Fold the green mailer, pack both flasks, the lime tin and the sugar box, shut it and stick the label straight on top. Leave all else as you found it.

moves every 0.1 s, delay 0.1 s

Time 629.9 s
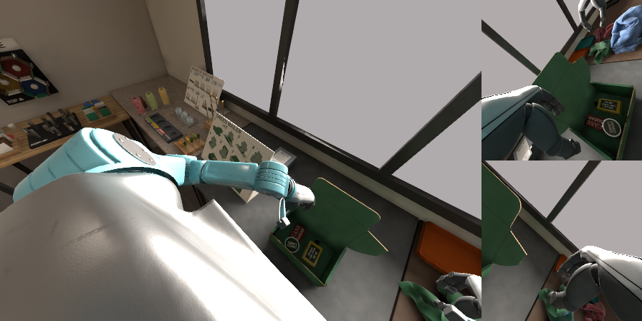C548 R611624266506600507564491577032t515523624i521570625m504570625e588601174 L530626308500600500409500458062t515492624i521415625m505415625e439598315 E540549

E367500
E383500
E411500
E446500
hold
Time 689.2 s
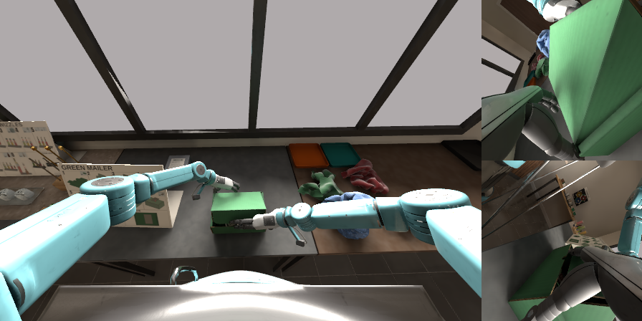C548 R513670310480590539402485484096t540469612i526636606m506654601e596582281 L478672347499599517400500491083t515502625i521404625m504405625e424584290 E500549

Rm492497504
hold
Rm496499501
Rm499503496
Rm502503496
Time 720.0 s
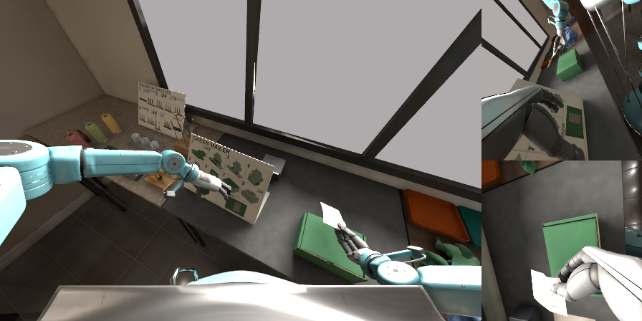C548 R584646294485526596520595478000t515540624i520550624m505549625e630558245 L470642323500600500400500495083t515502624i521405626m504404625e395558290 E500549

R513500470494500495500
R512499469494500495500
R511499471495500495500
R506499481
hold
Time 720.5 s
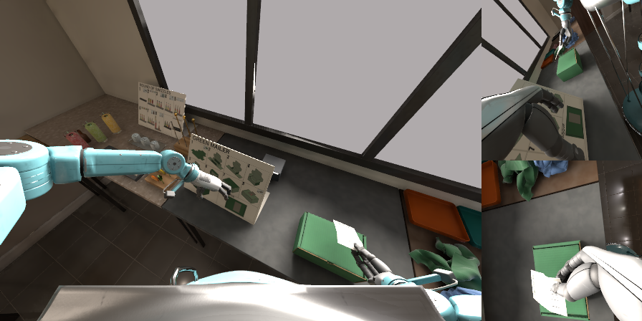C548 R591646278488536592528591468000t515540624i520550624m505549625e632553237 L470642323500600500400500495083t515502624i521405626m504404625e395558290 E500549

hold
hold
hold
R498500502500499500500 B500499498
R496500504 B499498496
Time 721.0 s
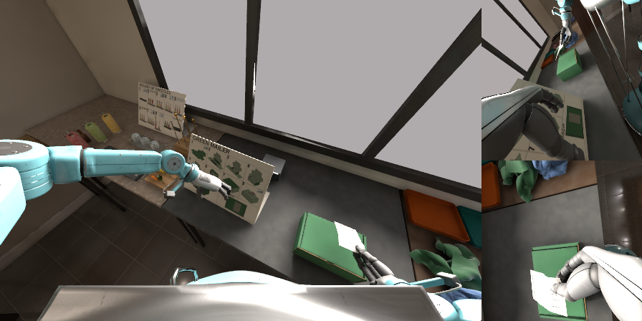C548 R591646278487536592528591468000t515540624i520550624m505549625e632552236 L470642323500600500400500495083t515502624i521405626m504404625e395558290 E500549

R495501505499499500500 B499497495
R494501506500499500500 B499495493
R491500507500498500500 B498494491
R490500509500497500500 B497494490
R488500510500497500500t500516494i500491496 B497493488
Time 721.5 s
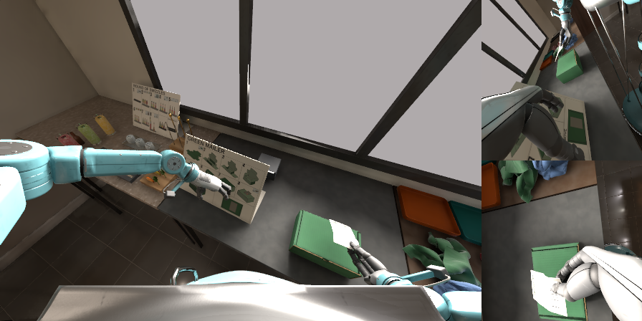C548 R587646281485537592529590469000t515540624i520550624m505549625e631554239 L470642323500600500400500495083t515502624i521405626m504404625e395558289 E500549

R486500511500497500500 B498492486
R485500513500497500500 B498491485
R484500514500497500500 B497491484
R482500514500497500500 B496490483
R480499514500496500500 B496489481
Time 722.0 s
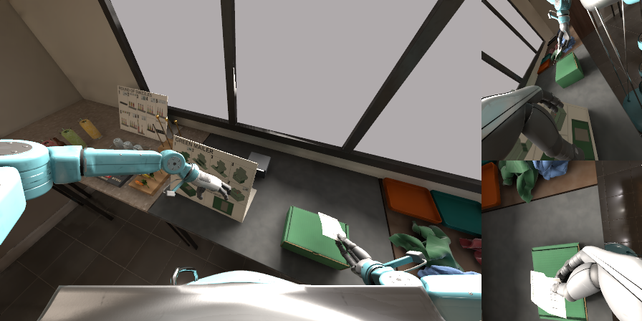C548 R578646288480537591531590470000t516540624i521550624m505549625e629559245 L470642323500600500400500495083t515502624i521405626m504404625e395558290 E500549

R479500515500496500500 B496488480
R478500516500496501500e493512513 B496488479
R477500517500495501500 B495487478
R476500515500495500500 B495487478
R475500515500495500500 B495487477
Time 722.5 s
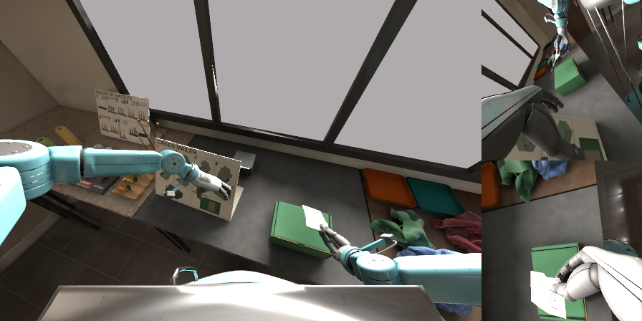C548 R566646296472536589533591473000t515540624i521550624m505549625e625566254 L470642323500600500400500495083t515502624i521405626m504404625e395558290 E500549

R474500516500495500500 B496486477
R473500517500495500500 B496486476
R473500516500495500500 B495486476
R473500514500495500500t500510496i499496498m499495497 B495486476
R472500513500495500500 B495486476
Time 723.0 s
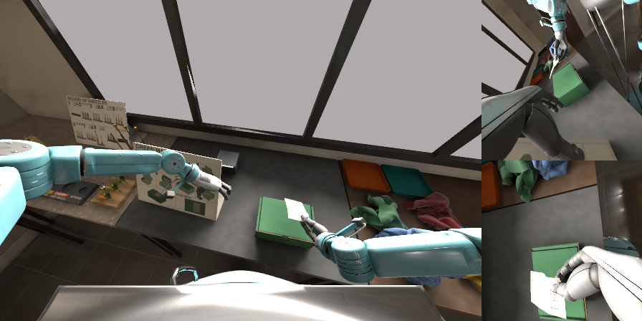C549 R553646303465537586535591476000t515540624i521550624m505549625e618571263 L470642323500600500400500495083t515502624i521405626m504404625e394558289 E500549

R472500514500495500500 B495486476
R472500513500495500500i499494498m501497499 B495486477
R473500512500496500500 B495487477
R474499511500496500500 B495487478
R474499510500495500500m500496497 B496488479
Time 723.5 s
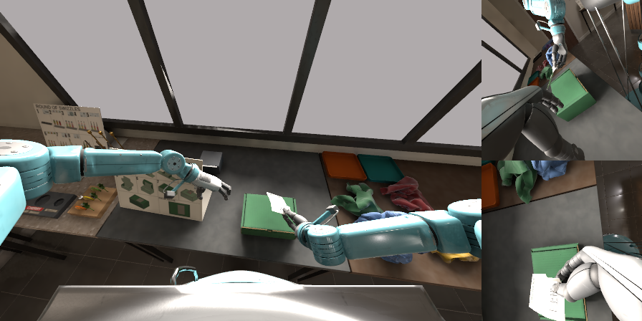C548 R536646311457537583537590479000t515540624i520551624m504550625e608576274 L470642323500600500400500495083t515502624i521405626m504404625e395558290 E500549

R475500509500495500500 B496488480
R476501509500496500500 B496488480
R477500509500496500500e482502515 B496489481
R479500507500497500500 B497490482
R480500506500497500500 B497491484
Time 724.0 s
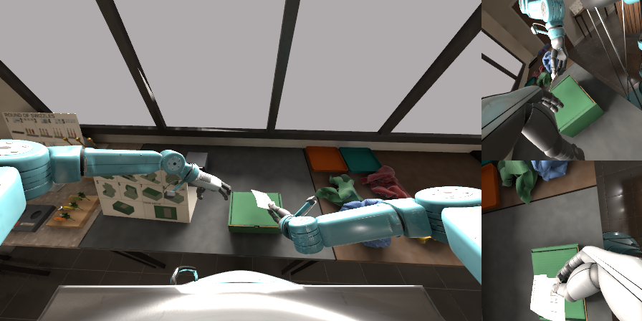C548 R524646315451536579539590482000t515540624i520551624m504549624e599578281 L470642323500600500400500495083t515502624i521405626m504404625e395558290 E500549

R481500506500497500500 B497492486
R483499505500497500500 B497492487
R486499504500497500500 B498493488
R488500504 B498494490
R489500503500499500500t499510497i500494497m501497499 B498495492
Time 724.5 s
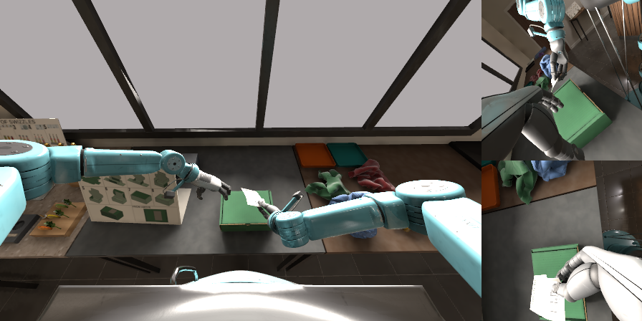C548 R515646318447537577540590484000t515540624i520551624m504549624e592580285 L470642323500600500400500495083t515502624i521405626m504404625e395558290 E500549

R491500502500499500500 B499496494
R494500501500499500500 B499497495
R497500501 B499498497
hold
R499500500
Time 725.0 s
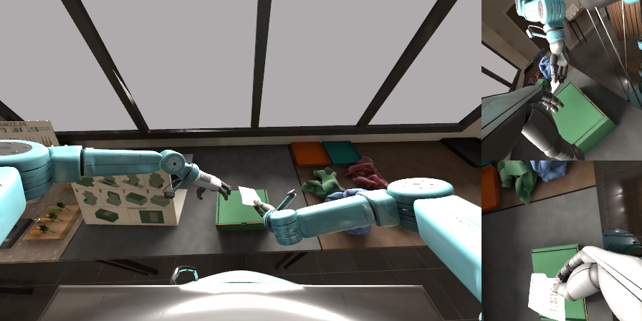C548 R512646318446536576540590485000t515540624i521551624m504550625e590580286 L470642323500600500400500495083t515502624i521405626m504404625e395558290 E500549

hold
hold
hold
hold
R500500500
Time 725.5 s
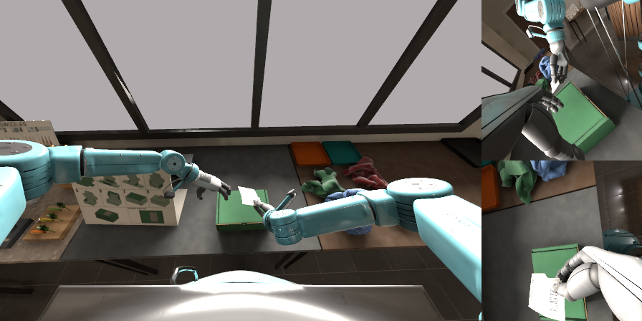C548 R512646318446537576540590485000t515540624i521551624m504550625e590580286 L470642323500600500400500495083t515502624i521405626m504404625e395558290 E500549

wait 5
Rt499509497m500495497
hold
hold
hold
hold
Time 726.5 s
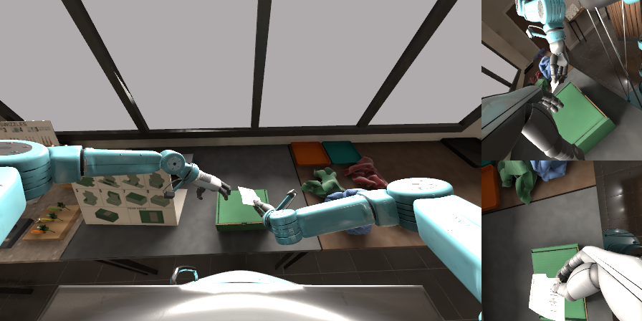C548 R512646318446537576540590485000t515540624i521551624m504550625e590580286 L470642323500600500400500495083t515502624i521405626m504404625e395558290 E500549

hold
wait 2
R499504500502500495500 L511500513t500496500m500503500
R498508499504500490500 L522499526t500490500i500506499m500508500
R497510499504501487500m500496498 L528500530t500486500i500510499m500512500
R497510499504501487500 L528502528t500487500i500510499m500512500
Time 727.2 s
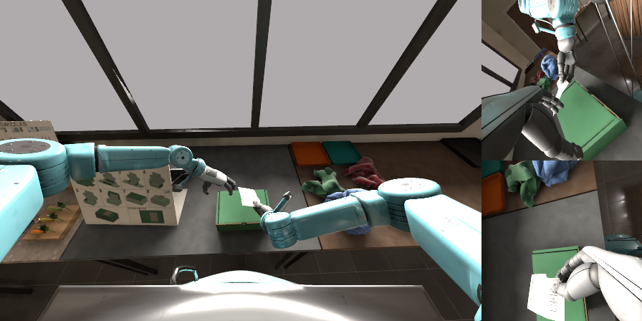C548 R512648318450539577548587488000t515540624i521551624m504550625e587581287 L476642330500600500400500496073t515497624i521408626m504409625e400560293 E500549

R496509499505501488500 L530506526t500488500i500511500m500512500
R496509498505501488500 L531511524t500499500i500502500m501500500
R496509499504501487500 L531514521t500495500i500505500m500501500
R497509499504501487500 L531516517t500501500m500502500e544513504
R497509499505501488500 L532519511501499500500t500497500i500505500m500505500
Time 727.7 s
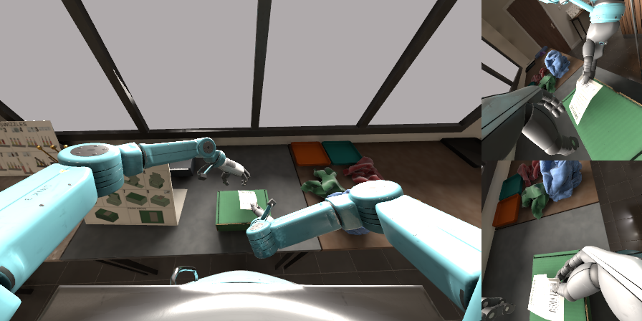C548 R510654318462543582568573494000t515540624i521551624m503549625e572587288 L494648343500600499400500496050t515485624i521420625m504419625e426569298 E500549

R497509498504500489500 L531520507t500497500i500505500m500505500
R498506498502500492500 L520514502t500498500i500501500m500501500
Lt501490499i499506500m500503500
Lt500500501i500501500m500501500
Lt500493499i500506499m500503499
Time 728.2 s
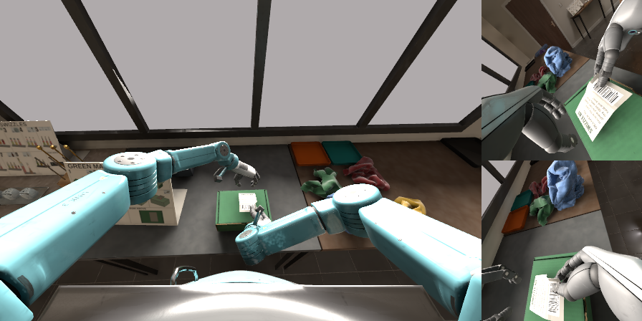C548 R510656317467543584576565497000t515540624i521551624m503549625e566590287 L502653345500600500400500495040t516479624i521425625m504424625e438574297 E500549

Ri499493497m501497499 L500501500t499503500i500499500m500501500
R500502501500500498500 L501506497500498500500
R499503501500500495500 L502512494500496500500
R498504501499500495500 L502515492500495500500
R498504501497500496500i500493497m500495498 L502515492500494500500
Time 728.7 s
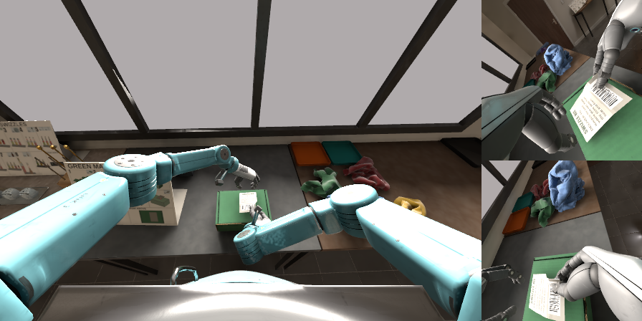C548 R509657318469545584579561496000t515540624i520550624m504550625e563590287 L503658343500600500400500490041t515481624i521425625m504425625e438576296 E500549

R500504500494500497500 L502514494500494500500
R500504500493500497500 L502513495500495500500
R500504499493500498500 L501511497500497500500
R498504498494500498500 L500508498
R499502499496500498500 L500506499
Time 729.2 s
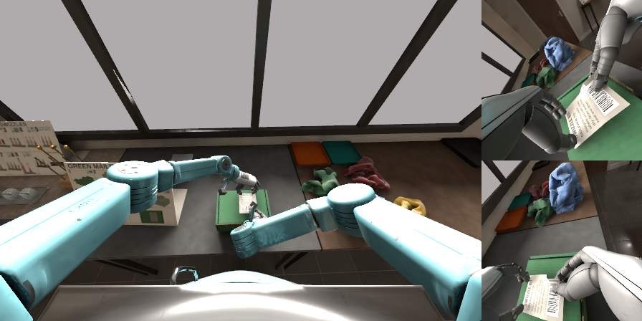C548 R509660317472556578582556490000t515540624i521550624m503549625e562590288 L503664341500600500401500483041t515481624i521425625m504425625e438579295 E500549

L500505499
L500504500
L501503500
hold
L500502499
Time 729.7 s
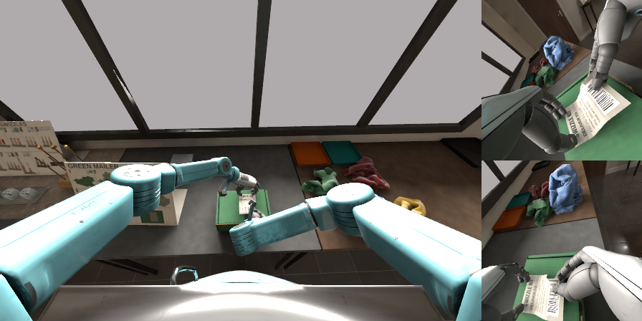C548 R509660317472557577583555489000t515540624i521550624m503549625e562589288 L504665341500600500401500483041t515482624i521426625m504425625e439580294 E500549

Lt500500501i500499501
hold
hold
Lt501500500i501498500
Li501497500
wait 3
Rt500508498i500495498m501497498
Rt500503499i500498499m500499499 Li500498500
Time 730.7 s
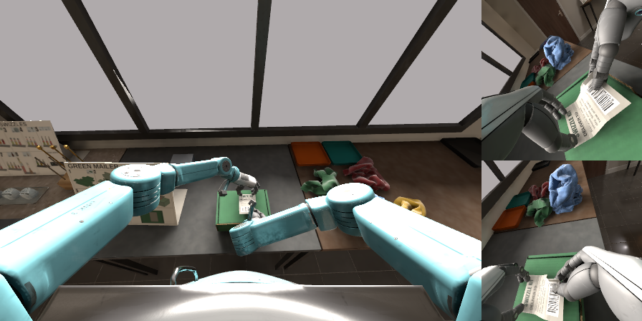C548 R509660317472557577583555489000t515540624i521550624m503549625e562589288 L504665341500600500401500483041t515481624i522425625m504425625e439580294 E500549

R501499499t500499500i500501500m500501500
R501499498i500501500m500501500
R503498495t500498500i500502500m500502500
R505498491t500497500i500502500m500503500 Li499498500
R507499489t500494500i500505500m500507500 Lt499500500
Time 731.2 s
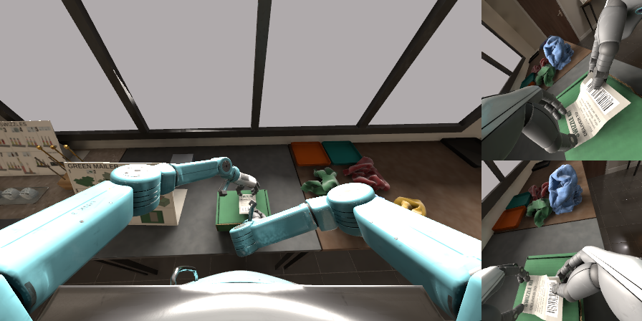C548 R510660316472557577583555489000t515539624i521553625m503551625e562589288 L504665341500600500401500483042t516481624i522424625m504425625e439580294 E500549

R510500487t500493500i500509500m500511500 Lt498501500
R514499486i499511500 Lt497501500i500501500
R516498486i499510500 Lt498501500
R519496489i499507500m501502500 Li500502500
R523494491i500504500
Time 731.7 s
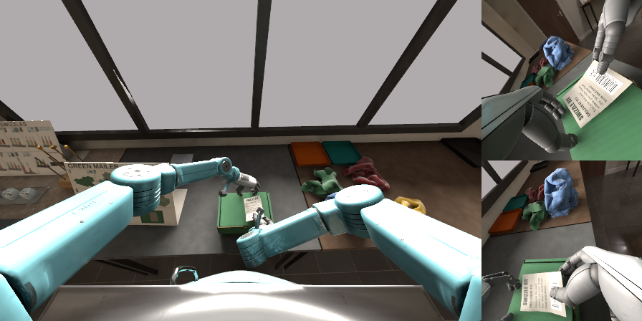C548 R516659309472557577583555489018t515531624i520567625m503562625e569590287 L504665341500600500401500483042t516481624i521423625m504425625e439580294 E500549

R530489494 L499502500500500500500i500503500
R532486496i501500501 Lm500499500
R521490498i501498501
R508497500
R500500501500500500500i500497500 Lt498500500
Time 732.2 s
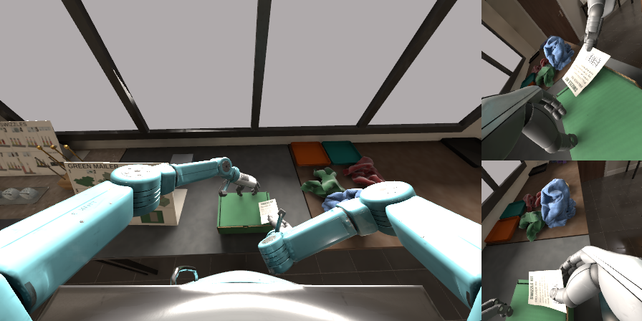C548 R529654307472557577583555489020t515531624i521568626m504563625e581585287 L504665341500600500402500483042t516482624i521425625m504425625e439580294 E500549

R499500501i500497500
Ri500497500
Lt498501500
Li501501501
hold
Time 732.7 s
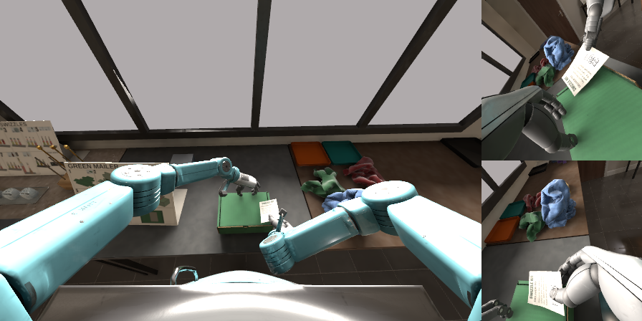C548 R529654307472557577583555489018t515531624i521565626m504563625e581585287 L504665341500600500402500483042t515481624i521425625m504425625e439580294 E500549

Ri500499499
Lt501500500
Li500499500
hold
Ri500501500
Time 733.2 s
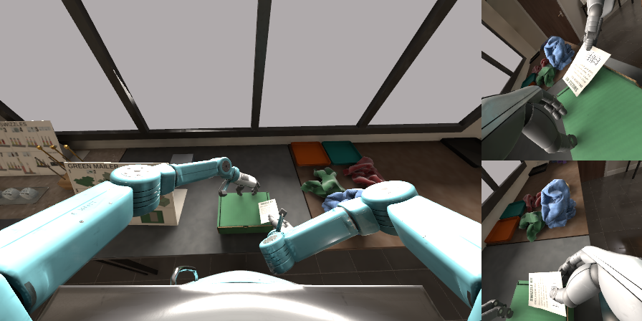C548 R529654307472557577583555489017t515531624i521563625m504563625e581585287 L504665341501600500402501483042t515482624i522426626m504424625e439580294 E500549

R500500500 Li500499499
Ri499501501
hold
hold
hold
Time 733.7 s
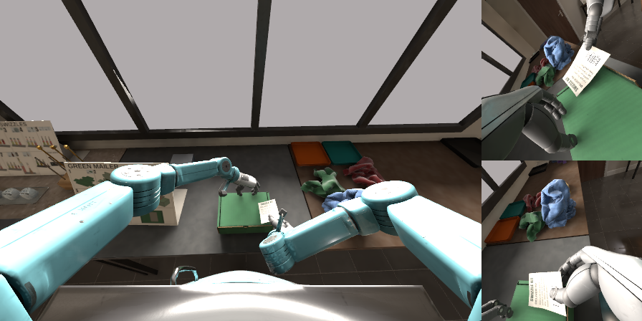C548 R529654307472557577583555489018t515531624i520565626m504563625e581585287 L504665341500600500402500483042t515482624i522425625m504424625e439580294 E500549

R500499500501501504500 L500496499
R500497500501502508500i501500500 L501491499500501500500
R498495501501503511500 L502485501500504500500
R495495503502503512500 L502483501500507500500e499489506
R490496504502503512500 L501482502500508500500
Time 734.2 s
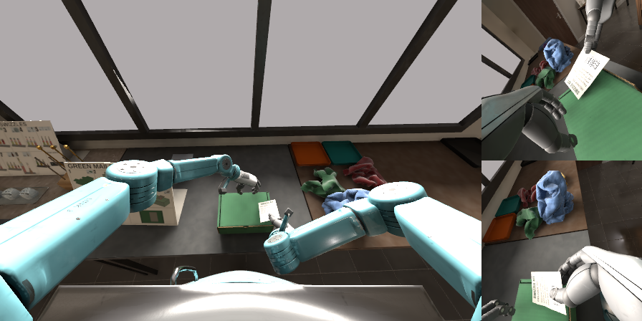C548 R528652307467551579573567487018t515531624i521565626m504563625e585584286 L504660341500600500401500488042t515482624i522425625m504424625e437577296 E500549

R487498504502503511500 L500483503500507500500
R484500505502502509500 L500486503500505500500
R481501506501502508500 L501490501500503500500
R479502507501501505500i500500499
R479502506
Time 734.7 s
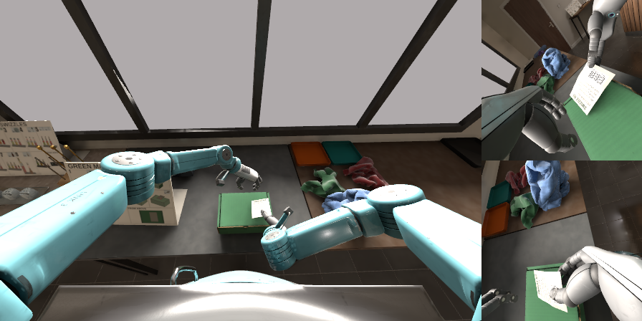C548 R519652310463544582562578486018t515531624i521565626m504563625e582587285 L505654342500600500400500496042t515482624i522425625m504424625e437573298 E500549

R482502505
R486502504 L500500500
R490502503
R493502502
Ri500500501
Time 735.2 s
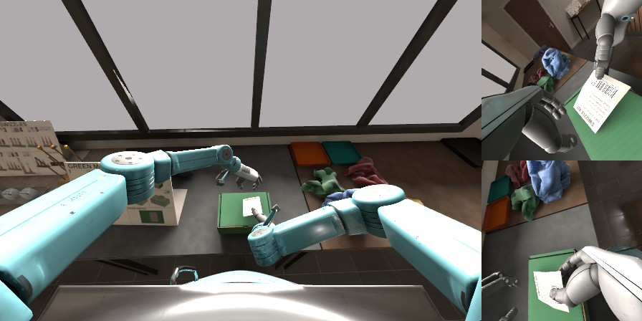C548 R512653312463543582562578487018t515531624i521565625m504563625e575588286 L505654342500600500400500496042t515482624i522425625m504424625e437573298 E500549

R499500501
hold
hold
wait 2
Ri499500500
L501500500
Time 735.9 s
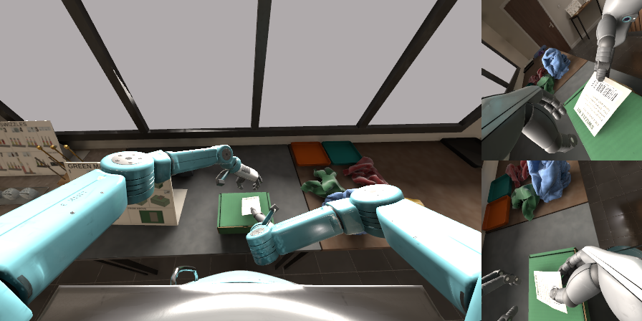C548 R511653313463543582562578487018t515531624i521565626m504563625e575588287 L505654342500600500400500496042t515482624i522425625m504424625e437573298 E500549

hold
hold
Ri500500499
Ri501500499
hold
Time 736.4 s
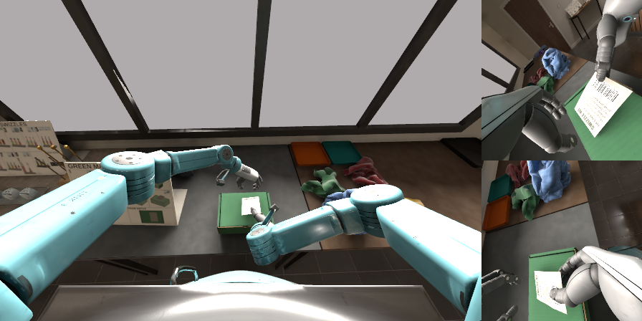C548 R511653313463543582562578487018t515531624i520564625m504563625e575588287 L505654342500600500400500496042t515482624i522425625m504424625e437573298 E500549

hold
hold
hold
Ri500500501
hold
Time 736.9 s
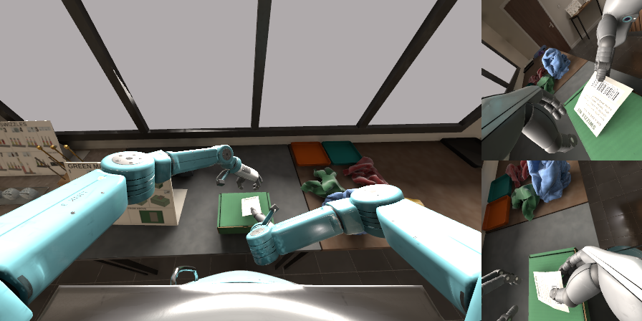C548 R511653313463543582562578487018t515531624i521565625m504563625e575588287 L505654342500600500400500496042t515482624i522425625m504424625e437573298 E500549

hold
hold
hold
hold
Ri500499500
hold
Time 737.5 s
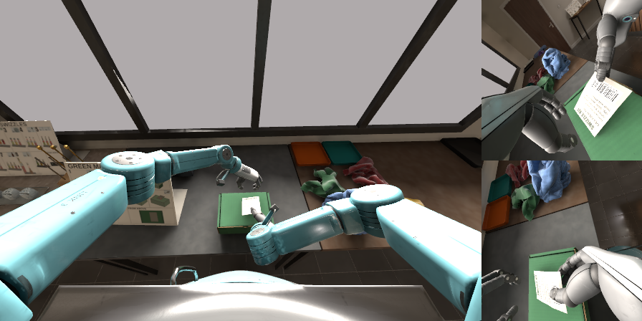C548 R511653313463543582562578487018t515531624i521565626m504563625e575588287 L505654342500600500400500496042t515482624i522425625m504424625e437573298 E500549

R500499501500501504500 L500502499
R500498503499502508500 L500504497
R500500504499502509500i500500499 L501505495
R500502504500501507500 L502506493
R500504502498500504500 L502508492
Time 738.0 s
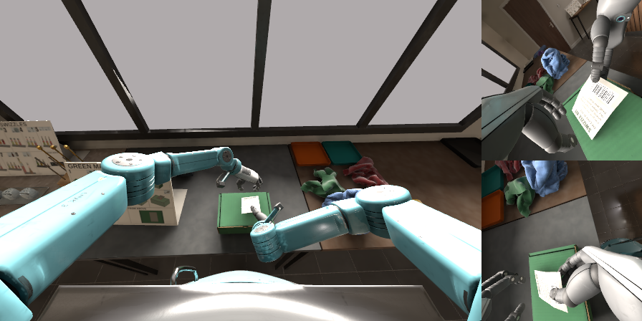C548 R511652314460540583552584485017t515531624i521564625m504563625e579588286 L505656340500600500400500496042t515482624i522425625m504424625e437574297 E500549

R500505501495500502500i500501500 L502508492
R500506501493500500500 L502509492
R500507501491500500500 L502509492
R500507501491500499500 L501510492
R500506501491500499500i499501501 L500510493
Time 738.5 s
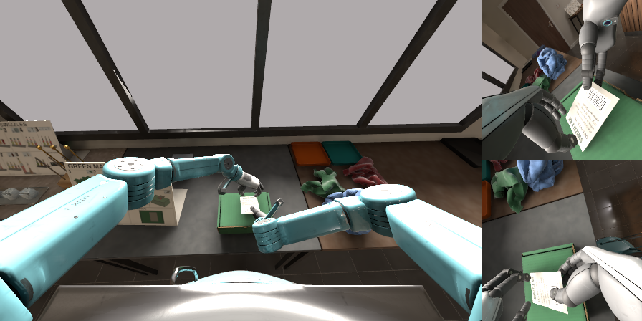C548 R511656314460550577551582474018t515531624i521564625m504563625e579586286 L506660335500600500400500496042t515482624i522425625m504424625e436577296 E500549

R500503501493500500500 L500509495
L500507497
L500505498
Ri500499500
hold
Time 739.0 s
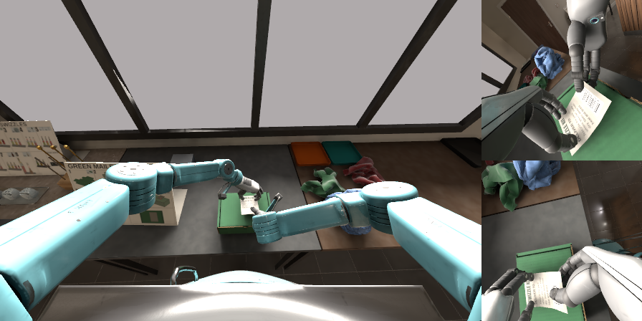C548 R511657314460554574551580469018t515531624i520565626m504563625e579585287 L506664334500600500400500496042t515482624i522425625m504424625e437579295 E500549

Ri501499499
hold
hold
hold
hold
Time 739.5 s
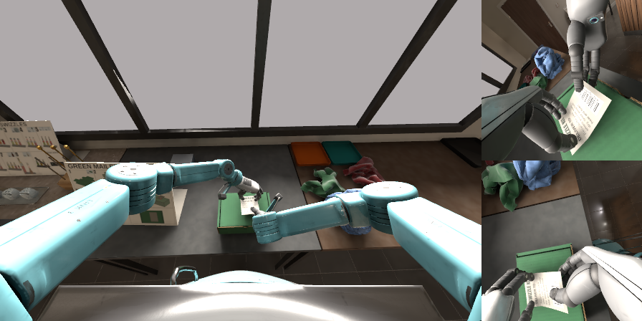C548 R511657314460554574551580469018t515531624i521564625m504563625e580585287 L506664334500600500400500496042t515482624i522425625m504424625e437579295 E500549

L500502499
L500504498
Ri500500501 L500505498
L500505500
L500504500
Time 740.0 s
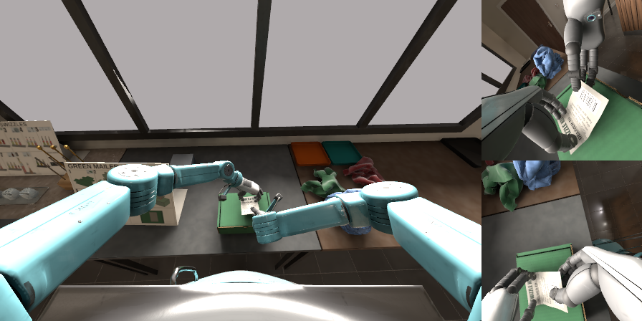C548 R511657314460554574552580469018t515531624i521565626m504563625e580585287 L506665333500600500400500496042t515482624i522425625m504425624e438580294 E500549

L499505500m500500501
L499506500
L498507500t500499500
Ri500500499 Lm499499501
Lm499498501
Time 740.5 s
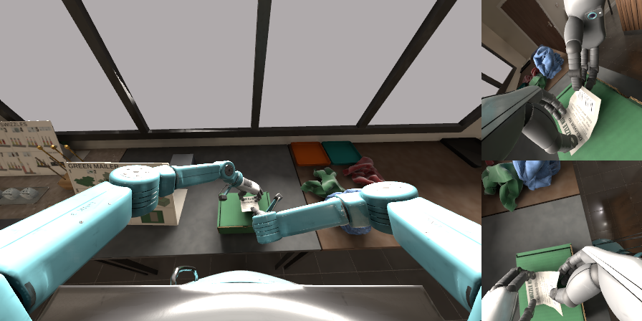C548 R511657315460554574551580469018t515531624i521565626m504563625e579586288 L507665334500600501400500496042t515483624i522425625m504426625e438581294 E500549

hold
R500500500 Li499500501
Ri500498500 Lm500498502
Rt500503500i500499500m500499500 L498507500499499500500t499498501
Rt501507498i500496499m500498499 Lt499498500
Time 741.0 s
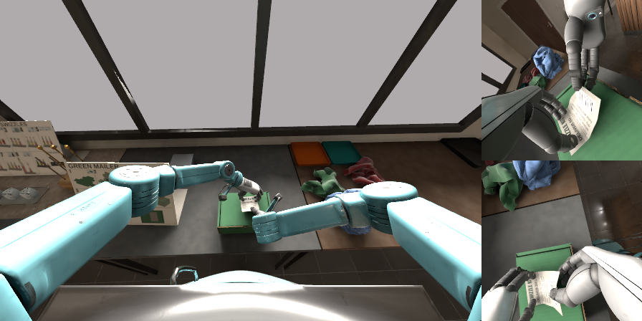C548 R511657315460554574551580469018t515531624i521565625m504563625e580586288 L507665334500600500400500496042t515482624i521425626m504426625e438581294 E500549

Rt501507498m500497499 Lt499497500m500497501
R500500500t500503499i500497499m500499499
R499500498 Lm499496502
R499500497
R500501496
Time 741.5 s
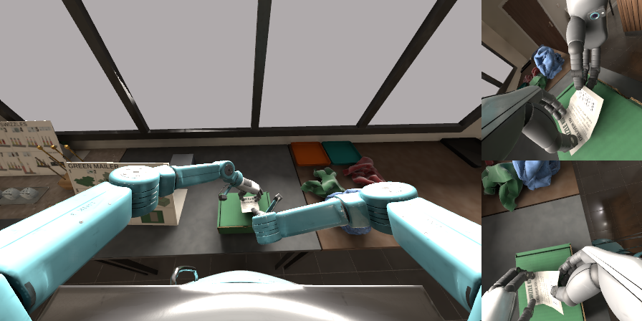C548 R511657314460554574551580469013t516535623i522565625m504561624e579586287 L507665334500600500400500495042t515482625i521425626m504426625e438581294 E500549

R500501494t500502499i499496499m500499500
R500500493t500503499i499496499 Li500500499m499495501
R500499496t500496501i500500501m500502501 Lt499496500
R500500497
R500500496
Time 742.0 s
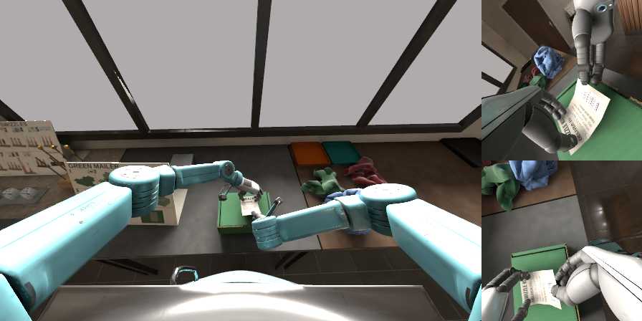C548 R511657311460554574552580469012t516535623i521562625m504561625e579587287 L506665334500600500400500495041t515482625i521425625m504425625e438581294 E500549

R500500495
R501500496 Lm500496502
hold
hold
R500501501
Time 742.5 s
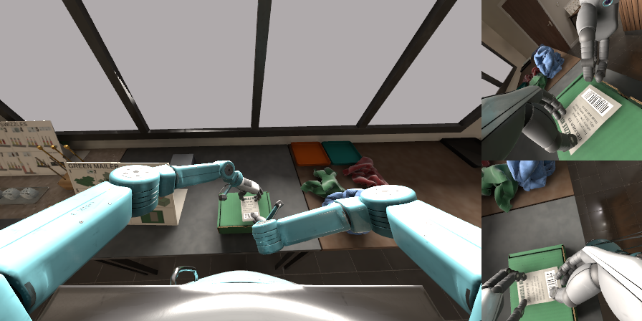C548 R511657309460554574552580469016t515532624i521563626m504562625e580587286 L506665334500600500400500495041t515481625i521425625m504425625e438580294 E500549

Lt500497499
Lm500495502
hold
hold
R500501502 Lt500498500
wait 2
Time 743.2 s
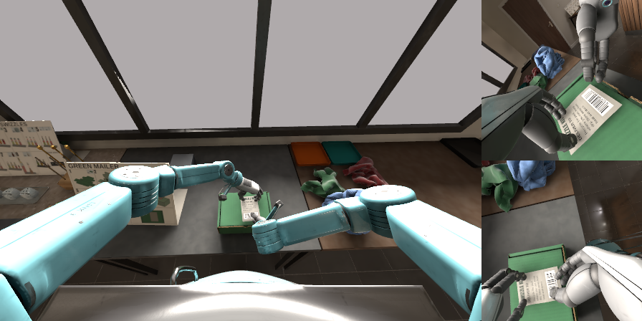C548 R511657309460554574552580469016t515532624i521563626m504562625e580587286 L506665334500600500400500495041t515481624i521425625m504425625e438581294 E500549

hold
R502496499 L499506498500501500500
R504492497 L499506498500502500500
R509487496 L499506498499502501500t500499500
R514484495 L500506498499502501500m500495502
R519482495 L499506498499502500500
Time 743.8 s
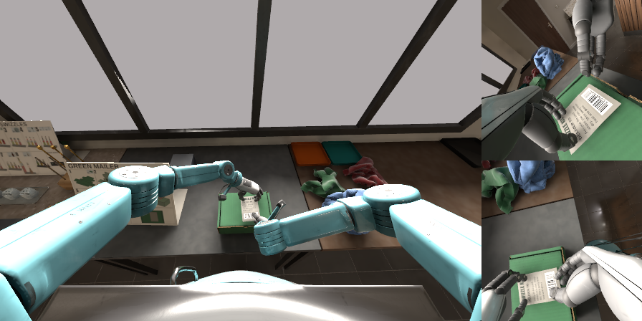C548 R513654308460554574552580469016t515532624i521563626m504562625e582586286 L506665334500600501400500497040t516480624i521425625m504425625e438581294 E500549

R523481495 L499506498499502500500t499500500
R527480495 L499506498499503501500
R529481495
R530484498 L500506497500502501500
R527486500 L500506497t498501500
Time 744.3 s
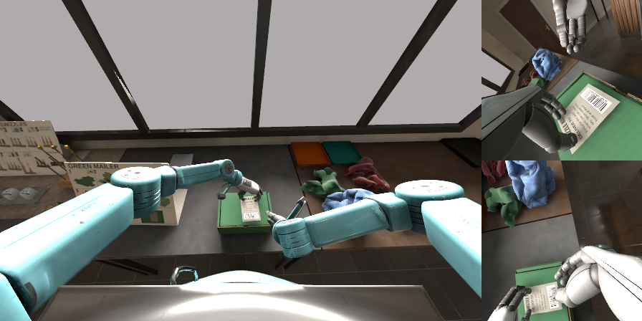C548 R527643305460554574551580469016t515532624i521563626m504562625e598577283 L506665334501600500400501500040t516480624i521425625m504425625e439581293 E500549

R517492501 Lm501494502
Lt498501501
Lt498501501
hold
Rt500498500i500501500m500502500
